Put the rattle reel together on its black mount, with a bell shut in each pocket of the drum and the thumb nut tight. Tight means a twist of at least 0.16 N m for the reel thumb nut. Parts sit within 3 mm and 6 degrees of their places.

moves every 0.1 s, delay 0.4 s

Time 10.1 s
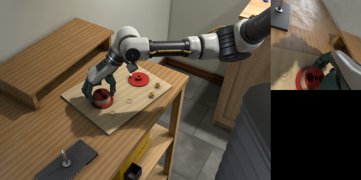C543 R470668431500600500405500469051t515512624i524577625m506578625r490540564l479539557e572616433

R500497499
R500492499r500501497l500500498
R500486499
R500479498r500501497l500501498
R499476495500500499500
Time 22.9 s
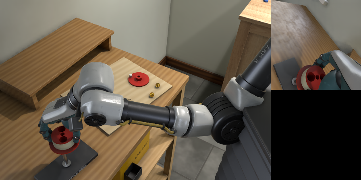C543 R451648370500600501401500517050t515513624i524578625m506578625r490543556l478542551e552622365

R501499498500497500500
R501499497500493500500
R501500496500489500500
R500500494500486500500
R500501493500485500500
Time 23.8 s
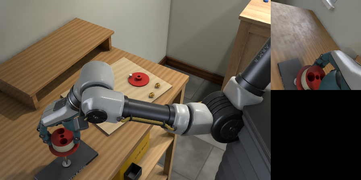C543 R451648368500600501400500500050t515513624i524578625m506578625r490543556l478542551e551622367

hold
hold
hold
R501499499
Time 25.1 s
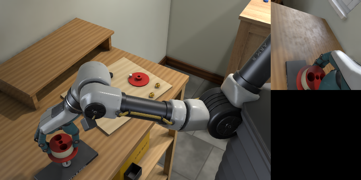C543 R451651366500600500401500484050t515513624i524578625m506578625r490543556l478542551e551622370

R501505499
R501504499
R500504499
R501505499
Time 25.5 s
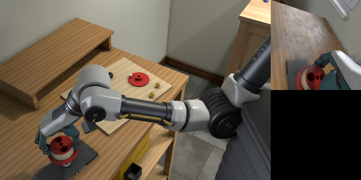C543 R450654366500600500401500484050t515513624i524578625m506578625r490543556l478542551e551623370

R501505498
R501504498
R501503498
R502504499
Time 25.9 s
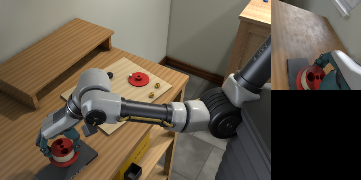C543 R450657366500600500401500484050t515512624i524578625m506578625r490543556l478542551e552623370

R501505499
R501505499
R501504499
R501504499
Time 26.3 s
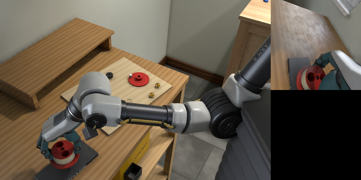C543 R451659366500600500401500484050t515512624i524578625m506578625r490543556l478542551e552623370

R501504499t503525496
R501504499
R501504499
R502504499
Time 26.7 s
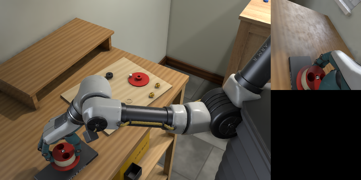C543 R451662366500600500401500484050t515512624i524578625m506578625r490543556l478542551e553623371

R502504499
R502504499
R501505499
R501505499
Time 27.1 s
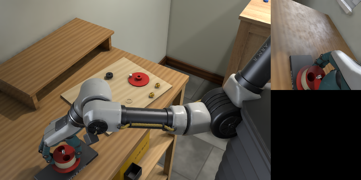C543 R451664366500600500401500484050t516512624i524578625m506578625r490543556l478542551e553624371

R501504499
R501502499
hold
hold
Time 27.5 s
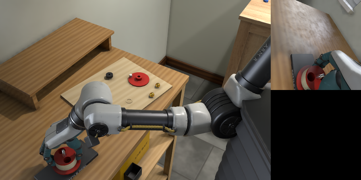C543 R451667366500600500401500484050t516512624i524578625m506578625r490543556l478542551e553624371

R501498499
hold
hold
hold
hold
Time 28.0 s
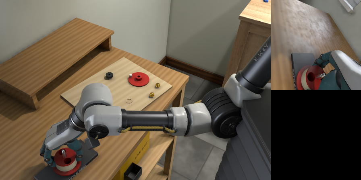C543 R451667366500600500401500484050t516512624i524578625m506578625r490543556l478542551e553624371

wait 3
Rt502518498i499491499m500492499
Rt500505500i500497500m500498500
Rt500499500i500501500m500501500
Rt500497500i500503500m500503500
Rt500495500i500506500m500505500r500500501
Rt500490500i500512500m500511500r500499502l500499501
Rt500493500i500509500m500509500r500498506l501498505
Rt500497500r500499504l500499504
R501497500m500501500r500499503l500500504
R501492499r500498503l500499504
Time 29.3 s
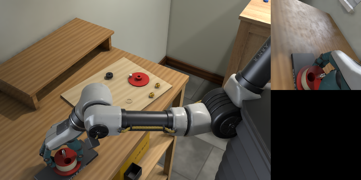C543 R451667366500600500401500484059t515508625i524582626m506583626r490543556l478542551e553624371

R500486499t500501500r500498504l501499504
R500477498l501499503
R501470499r500500502
R504468501r500501501
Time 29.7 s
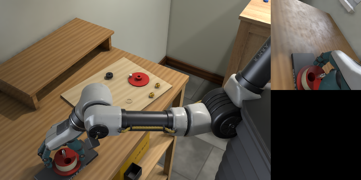C543 R451667366500600500401500484072t515503625i524590626m506590626r490541561l478540556e553624371

R506471504r500501501
R507479507r500501501
R508487507
R506494504
